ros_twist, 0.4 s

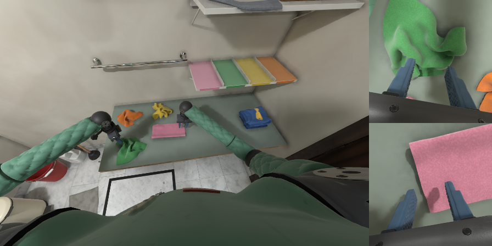R 660 -79 808, 0 9 -100, 5 99 9, 44. L 567 350 894, 1 -1 -100, 92 39 0, 46. Base. Head -9 54. Camera 133 -7 1603, 57 -9 -82, -15 -99 0

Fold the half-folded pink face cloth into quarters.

right_twist: {linear: {x: 0.003, y: 0.005, z: -0.014}, angular: {x: 0.02, y: -0.02, z: 0.00}}
right_gripper: {position: 0.044}
left_twist: {linear: {x: -0.070, y: 0.034, z: -0.019}, angular: {x: -0.01, y: -0.02, z: -0.62}}
left_gripper: {position: 0.046}
cmd_vel: {linear: {x: 0.000, y: 0.000}, angular: {z: 0.000}}
head: {pan: 0.00, tilt: 0.00}
